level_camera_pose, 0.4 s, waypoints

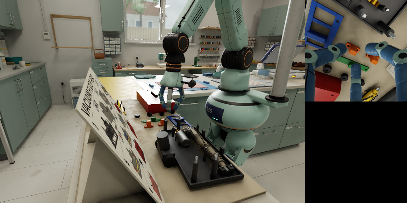R 77 241 628, -3 100 -2, -96 -4 -29, 34, tips 0 -25 147, 22 12 146, -22 12 146. Base. Camera 353, 1 33 94, 100 -2 0
R519560407497600498404496471034t500500500i500500500m500500500 B500500500

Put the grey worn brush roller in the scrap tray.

R534555379498600498405497469034t500501500i501501500m499500500
